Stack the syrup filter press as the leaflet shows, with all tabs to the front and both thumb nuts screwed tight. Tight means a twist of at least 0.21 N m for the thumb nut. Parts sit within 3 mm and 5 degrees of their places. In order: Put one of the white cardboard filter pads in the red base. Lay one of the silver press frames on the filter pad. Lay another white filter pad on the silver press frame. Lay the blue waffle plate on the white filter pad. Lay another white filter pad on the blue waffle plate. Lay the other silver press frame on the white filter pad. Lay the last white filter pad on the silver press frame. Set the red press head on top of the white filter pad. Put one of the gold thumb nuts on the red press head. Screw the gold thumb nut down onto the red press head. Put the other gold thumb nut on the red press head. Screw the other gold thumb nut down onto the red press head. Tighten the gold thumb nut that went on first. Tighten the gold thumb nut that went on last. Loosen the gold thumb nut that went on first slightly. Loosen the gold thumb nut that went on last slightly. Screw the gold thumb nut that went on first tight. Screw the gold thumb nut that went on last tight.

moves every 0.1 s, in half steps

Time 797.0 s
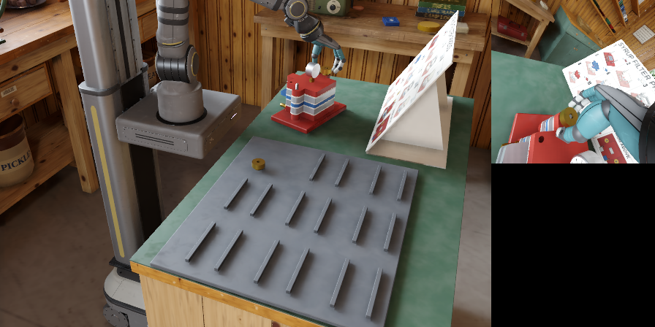C533 R557629574499600499599501517041t513512604i518566605m503566605e458559554

hold
hold
hold
hold
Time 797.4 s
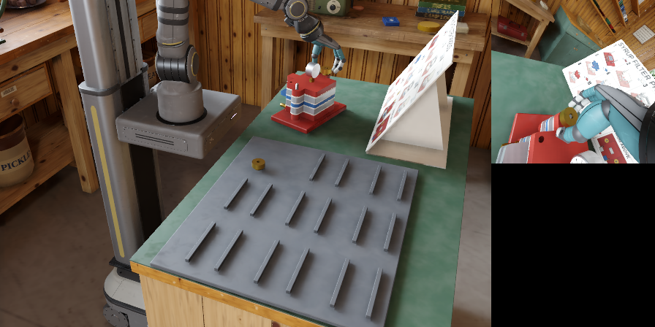C533 R557629574499600499599501517041t513512604i518566605m503566605e458559554

R501498498500490500500
R501498498500480500500
R501498498500464500500
R501498498500452500500e520530415
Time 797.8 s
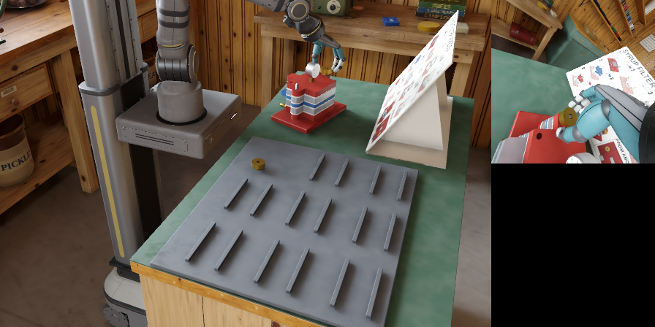C533 R557629574499600498595501530041t513512604i518566605m503566605e458560550

R499500497500438500500
R502500496500428500500
R502502496500424500500
R502500496500422500500
